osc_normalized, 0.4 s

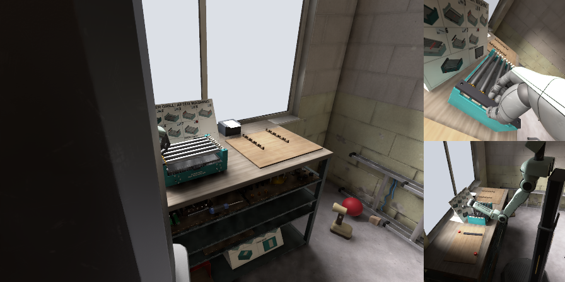R 651 -38 140, 0 0 -100, 27 -96 0, 19, tips 19 35 149, 31 74 150, 8 74 149, -14 51 68. Base. Camera -275 -129 633, 88 -16 -44, -18 -98 -1

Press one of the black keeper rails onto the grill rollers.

[0.000, 0.000, 0.000, 0.000, 0.000, 0.000, 0.67, -0.010, -0.091, 0.021, 0.007, 0.057, 0.015, -0.003, 0.043, 0.014, 0.000, 0.000, 0.000, 0.000, 0.000, 0.000]
